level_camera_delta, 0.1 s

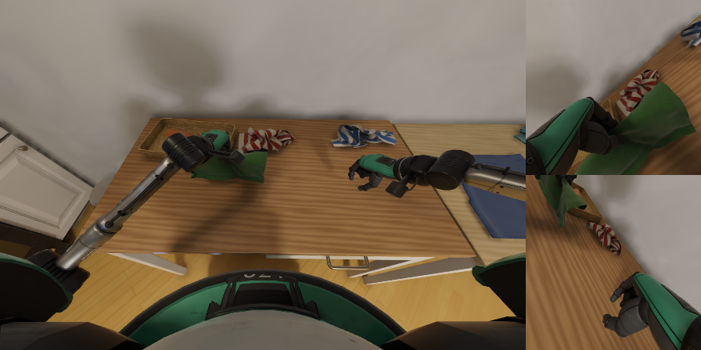R 293 458 299, -2 100 5, -46 -5 88, 13, tips 15 27 124, 15 67 125, 6 43 74, -10 40 66, -21 40 59. L -118 425 380, 4 97 22, -15 22 -96, 1, tips 18 -34 126, 22 -52 126, 3 -49 126, -13 -47 121, -28 -81 109. Base. Head 0 52. Camera 1381, 0 81 58, 100 0 0

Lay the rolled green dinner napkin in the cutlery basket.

R500500500500500500499t500500500i500500500m500500500l500500500 L475498517502502499499t498486496i499507498m501504498r500501500l500499500 B500500500 E500500
